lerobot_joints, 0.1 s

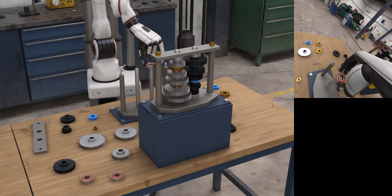R joints -13 -18 121 15 61 -74, 445 202 1045, 0 0 -100, 55 84 0, 38, tips 22 36 176, 34 95 178, 9 96 178, -14 61 79, -31 60 72. Torso joints 425. Base. Camera 2159 -73 1676, -90 13 -43, 16 99 -2
{"j1.pos": -13.4, "j2.pos": -17.7, "j3.pos": 121.3, "j4.pos": 15.1, "j5.pos": 60.8, "j6.pos": -73.9, "grip.pos": 28, "thumb_x.pos": 22.0, "thumb_y.pos": 36.3, "thumb_z.pos": 176.5, "index_x.pos": 33.5, "index_y.pos": 94.6, "index_z.pos": 178.0, "middle_x.pos": 8.7, "middle_y.pos": 96.1, "middle_z.pos": 177.8, "ring_x.pos": -14.2, "ring_y.pos": 60.8, "ring_z.pos": 79.3, "little_x.pos": -31.3, "little_y.pos": 59.6, "little_z.pos": 72.0, "t1.pos": 425.1, "forward.pos": 0.0, "left.pos": 0.0, "turn_left.pos": 0.0}

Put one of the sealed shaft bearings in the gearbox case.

{"j1.pos": -13.4, "j2.pos": -17.7, "j3.pos": 121.8, "j4.pos": 15.5, "j5.pos": 60.3, "j6.pos": -74.2, "grip.pos": 17, "thumb_x.pos": 23.0, "thumb_y.pos": 54.2, "thumb_z.pos": 172.4, "index_x.pos": 32.2, "index_y.pos": 87.0, "index_z.pos": 176.1, "middle_x.pos": 8.4, "middle_y.pos": 87.6, "middle_z.pos": 174.9, "ring_x.pos": -14.6, "ring_y.pos": 60.8, "ring_z.pos": 79.2, "little_x.pos": -30.4, "little_y.pos": 58.9, "little_z.pos": 72.2, "t1.pos": 425.1, "forward.pos": 0.1, "left.pos": 0.0, "turn_left.pos": 0.0}
